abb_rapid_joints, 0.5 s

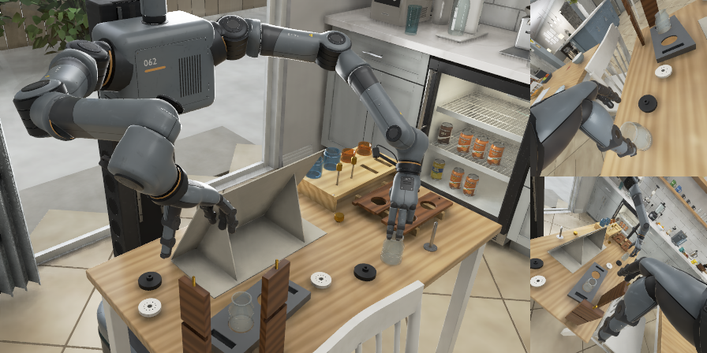R joints 77 59 -53 57 120 -98 -78, 638 -297 383, 0 0 -100, -13 99 0, 96, tips 17 -13 122, 29 106 123, 6 107 125, -18 107 121. L joints 63 66 -82 72 127 -40 -55, 642 330 128, 0 0 -100, -61 79 0, 83, tips 17 3 124, 28 -96 125, 6 -97 125, -13 -40 66. Torso joints 678. Base. Camera 1259 -703 937, -64 58 -51, 66 75 3
T_ROB_R: MoveAbsJ [76.8,59.2,-53.1,56.9,120.5,-98.2,-77.5], vmax, fine, tool0;
T_ROB_R: g_MoveTo 96.0;
T_ROB_R: Set_thumb [16.9,-12.7,121.9];
T_ROB_R: Set_index [29.1,106.0,123.5];
T_ROB_R: Set_middle [5.6,107.0,124.6];
T_ROB_R: Set_ring [-18.0,106.9,121.0];
T_ROB_L: MoveAbsJ [63.1,66.3,-81.7,72.0,126.7,-40.0,-55.2], vmax, fine, tool0;
T_ROB_L: g_MoveTo 82.9;
T_ROB_L: Set_thumb [17.3,2.7,123.7];
T_ROB_L: Set_index [28.1,-96.4,125.2];
T_ROB_L: Set_middle [5.6,-96.9,124.9];
T_ROB_L: Set_ring [-13.1,-40.5,66.4];
Set_torso [678.2];
Set_base [0.0,0.0,0.0];

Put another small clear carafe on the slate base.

T_ROB_R: MoveAbsJ [76.6,59.3,-53.2,57.3,120.5,-98.0,-77.5], vmax, fine, tool0;
T_ROB_R: Set_thumb [16.8,-12.6,122.0];
T_ROB_R: Set_index [29.1,105.9,123.5];
T_ROB_R: Set_middle [5.6,106.9,124.6];
T_ROB_R: Set_ring [-18.0,106.8,121.1];
T_ROB_L: MoveAbsJ [57.2,57.8,-78.8,58.6,129.0,-40.1,-63.5], vmax, fine, tool0;
T_ROB_L: g_MoveTo 83.4;
T_ROB_L: Set_thumb [17.2,2.7,123.6];
T_ROB_L: Set_index [28.0,-97.1,124.9];
T_ROB_L: Set_middle [5.6,-97.0,124.9];
T_ROB_L: Set_ring [-13.4,-40.8,66.1];
Set_torso [680.3];
